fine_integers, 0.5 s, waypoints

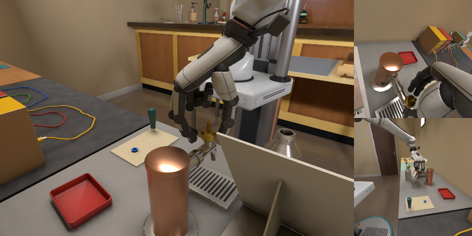R 584 348 174, -9 11 -99, 69 -71 -15, 44, tips 21 34 177, 33 99 178, 8 99 178, -14 57 94, -30 55 84. Base. Camera 887 642 415, -54 -71 -45, -79 61 -2
58434,34782,17426,-27834,-11215,668,4404,2104,3375,17693,3314,9893,17809,845,9925,17784,-1421,5689,9382,-3026,5521,8437,0,0,0

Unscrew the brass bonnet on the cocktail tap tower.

58409,34773,17269,-29512,5569,-356,4410,2111,3328,17694,3330,9958,17809,845,9989,17785,-1435,5803,9217,-3018,5561,8429,-14,-8,1
